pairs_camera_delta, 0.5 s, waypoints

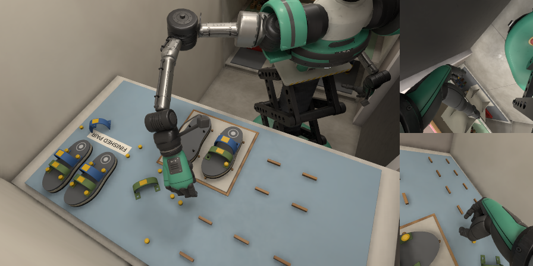R -17 154 701, 27 53 80, 12 81 -58, 13, tips 15 27 125, 15 66 125, 6 43 74, -10 40 66, -21 39 59. L 756 -212 1214, -30 -20 93, -88 -33 -35, 96, tips 15 12 123, 21 -106 124, 4 -106 125, -13 -107 122, -28 -104 102. Base. Camera 1596, -10 -57 -81

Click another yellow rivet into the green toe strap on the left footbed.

R: position x=-53 y=+45 z=-14 rotation rx=+3.4 ry=+19.3 rz=+27.6 grip=+1 thumb thumb_x=+0 thumb_y=+0 thumb_z=+0 index index_x=+0 index_y=+0 index_z=+0 middle middle_x=+0 middle_y=+0 middle_z=+0 ring ring_x=+0 ring_y=+0 ring_z=+0 little little_x=+0 little_y=+0 little_z=-1 | L: position x=+0 y=+0 z=+0 | base forward=+0 left=+0 turn_left=+0.0
